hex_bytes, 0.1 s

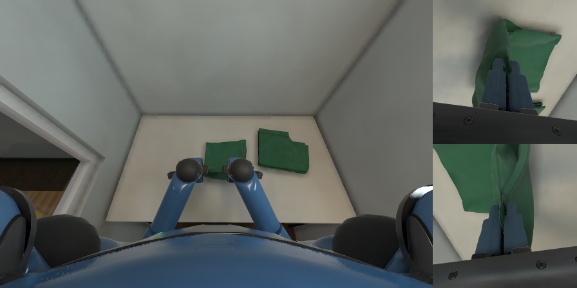R 65 665 288, -6 91 40, -3 40 -92, 7. L -75 668 286, 6 92 39, -3 -39 92, 7. Base. Head 0 57. Camera 879, 0 84 54, 100 0 0

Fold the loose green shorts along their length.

800800800800800800F4580A8038027EE7F9800F1C800800800800800
